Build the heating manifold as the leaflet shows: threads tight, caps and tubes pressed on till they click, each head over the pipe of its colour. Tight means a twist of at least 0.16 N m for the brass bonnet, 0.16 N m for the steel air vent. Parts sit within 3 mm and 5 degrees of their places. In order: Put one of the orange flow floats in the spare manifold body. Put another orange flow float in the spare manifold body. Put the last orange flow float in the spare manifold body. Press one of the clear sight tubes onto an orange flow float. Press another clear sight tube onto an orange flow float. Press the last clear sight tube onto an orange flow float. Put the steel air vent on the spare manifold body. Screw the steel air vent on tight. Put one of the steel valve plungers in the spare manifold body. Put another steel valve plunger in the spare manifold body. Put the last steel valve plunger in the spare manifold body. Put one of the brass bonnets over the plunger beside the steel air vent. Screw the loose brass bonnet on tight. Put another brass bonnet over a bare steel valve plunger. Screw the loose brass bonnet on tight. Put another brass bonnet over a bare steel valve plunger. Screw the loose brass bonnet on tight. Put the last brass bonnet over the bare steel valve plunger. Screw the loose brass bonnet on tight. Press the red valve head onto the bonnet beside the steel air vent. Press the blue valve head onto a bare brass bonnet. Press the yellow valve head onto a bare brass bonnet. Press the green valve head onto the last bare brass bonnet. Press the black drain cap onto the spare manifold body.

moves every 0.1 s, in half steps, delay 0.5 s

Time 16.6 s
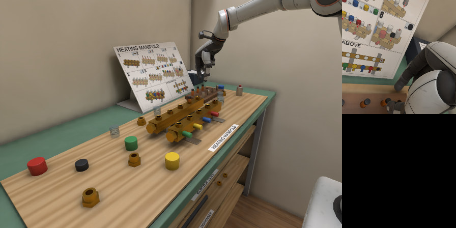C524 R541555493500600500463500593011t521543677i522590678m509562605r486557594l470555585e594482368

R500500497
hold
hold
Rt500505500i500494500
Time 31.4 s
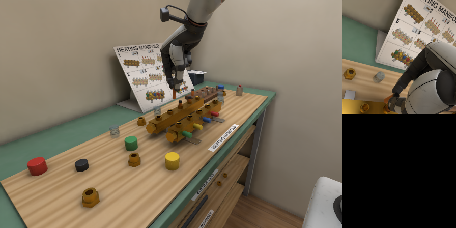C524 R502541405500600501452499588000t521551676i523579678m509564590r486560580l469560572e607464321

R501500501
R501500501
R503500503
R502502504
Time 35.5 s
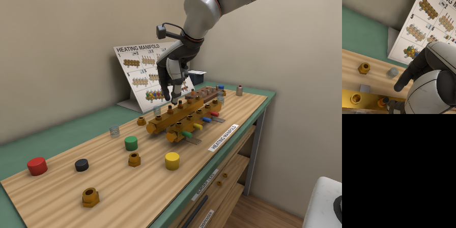C524 R500550403500600500449500586009t521545676i522588678m509561595r486557585l469557576e606464322

R540498597501498501500m500500503r500500503
R540498597501498501500m500500503r500500503
R537498594m500501503
R532500596503498500500
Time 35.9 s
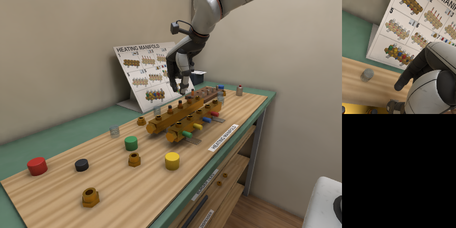C524 R508548424500600499448501585011t521544676i522590678m509561600r486557590l469555583e602465328

R533502599
R532510590
R530518578503500503500
R521524548
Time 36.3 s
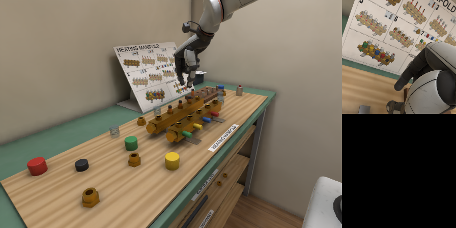C524 R516548445500600499446501584010t521544676i522590678m509560603r486557593l470555584e598467338

R514522523
R504510504503500500500
R501502499
hold
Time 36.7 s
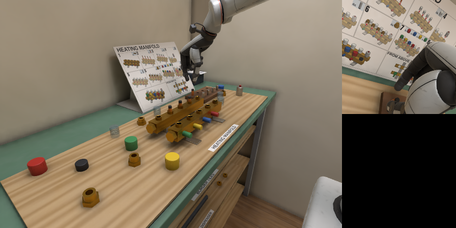C524 R523549466501600499445501583011t521544676i522590678m509561605r486557594l470555584e594473352

hold
R501518499
R501538499
R501548499
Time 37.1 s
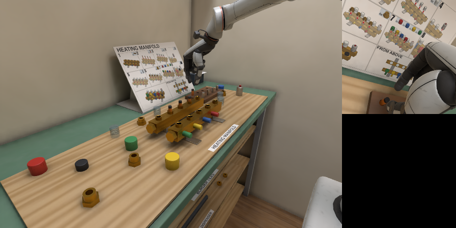C524 R526554474500600499444501583011t521544676i522590678m509561605r486557594l470555584e594475357

R500540497
R501526499
R501512499
hold
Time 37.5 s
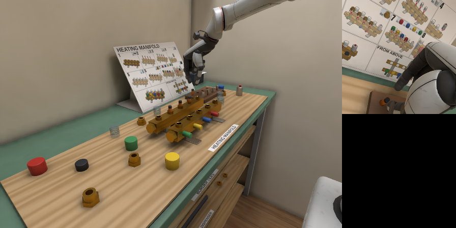C524 R526555474500600500444500583011t521544676i522590678m509561605r486557594l470555584e594475357

hold
Rt500502500i500497500
Rt500504500i500495500
Ri500494500
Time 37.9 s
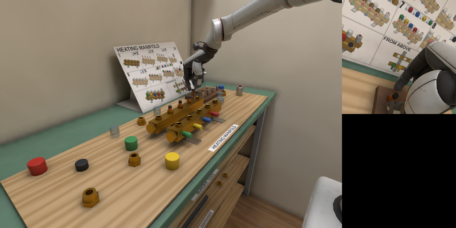C524 R526564474500600500444500583011t521544676i522590678m509561605r486557594l470555584e593476359

Rt500504500i500494500
Rt500504500i501494500
Ri501494500
Rt500504500i501494500
Rt500502499i500496498
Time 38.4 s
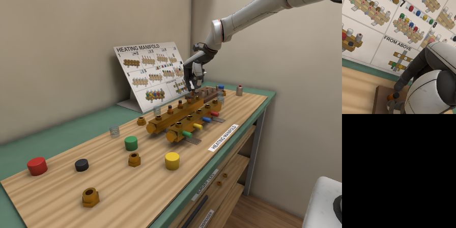C524 R526564474500600500444500583008t521545676i522588678m509561605r486557594l470555584e593476359

Rt501508498i501492497m500500497r500501497l500500498
Rt501514495i502487494m500499495r500500496l501500496
R501496499t501515495i502486495r500500496
R501478499i502485495m500500495r500500496l501501496
